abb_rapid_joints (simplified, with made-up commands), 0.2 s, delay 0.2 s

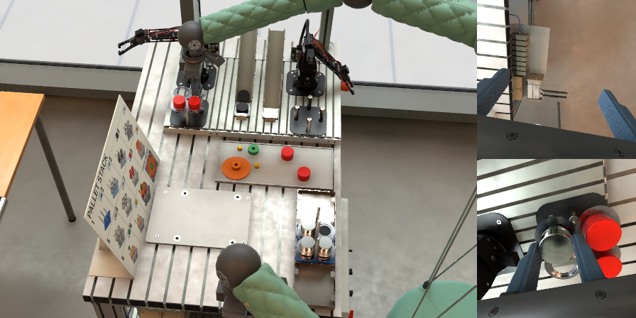R joints 83 33 -100 56 93 -75 17, 1012 -346 99, 0 0 -100, -11 99 0, 39. L joints 66 71 -62 110 84 -97 36, 698 482 276, 0 0 -100, 0 100 0, 110. Torso joints 782. Base. Camera 566 1105 1601, 13 -61 -78, -98 -20 0
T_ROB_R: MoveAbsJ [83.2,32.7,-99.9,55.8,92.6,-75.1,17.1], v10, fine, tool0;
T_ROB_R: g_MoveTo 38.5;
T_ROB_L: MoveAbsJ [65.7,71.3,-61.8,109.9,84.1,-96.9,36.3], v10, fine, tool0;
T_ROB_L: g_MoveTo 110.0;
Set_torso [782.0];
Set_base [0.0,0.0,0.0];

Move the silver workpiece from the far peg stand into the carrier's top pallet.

T_ROB_R: MoveAbsJ [86.3,36.9,-100.5,68.3,91.6,-76.6,25.5], v300, fine, tool0;
T_ROB_R: g_MoveTo 28.6;
T_ROB_L: MoveAbsJ [65.6,71.3,-61.9,109.9,84.1,-96.8,36.3], v10, fine, tool0;
Set_torso [783.5];
